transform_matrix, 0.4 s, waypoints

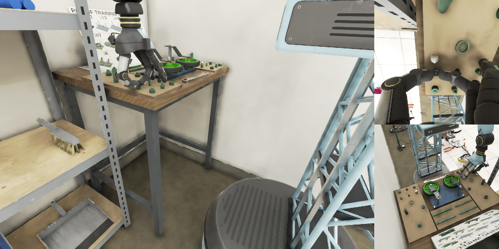R 584 125 824, -1 -5 -100, -5 -100 5, 9, tips 0 -19 158, 30 104 172, 0 14 160, -30 103 172. Base. Camera 149 586 1012, 40 -78 -49, -88 -48 3
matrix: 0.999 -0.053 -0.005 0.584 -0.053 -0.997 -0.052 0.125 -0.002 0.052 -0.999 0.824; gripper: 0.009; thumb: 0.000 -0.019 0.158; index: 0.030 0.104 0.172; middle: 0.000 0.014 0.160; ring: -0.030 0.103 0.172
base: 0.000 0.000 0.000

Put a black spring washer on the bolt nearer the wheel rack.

matrix: 0.999 -0.053 -0.005 0.583 -0.053 -0.997 -0.052 0.125 -0.002 0.052 -0.999 0.830; gripper: 0.000; thumb: 0.000 -0.016 0.156; index: 0.030 0.101 0.173; middle: 0.000 0.008 0.157; ring: -0.030 0.100 0.174
